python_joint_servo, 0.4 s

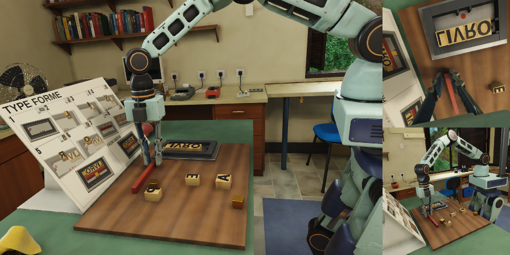R joints -6 56 28 75 -28 55 -62, 589 230 924, 0 0 -100, -98 -19 0, 23. Torso joints 430. Base. Camera 188 792 1241, 40 -85 -33, -91 -40 -9
arm.servo_j([-0.108, 0.983, 0.482, 1.313, -0.490, 0.961, -1.075])
arm.gripper.move(0.023)
torso.move(0.430)
base.move(0.000, 0.000, 0.000)

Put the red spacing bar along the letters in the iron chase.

arm.gripper.move(0.006)
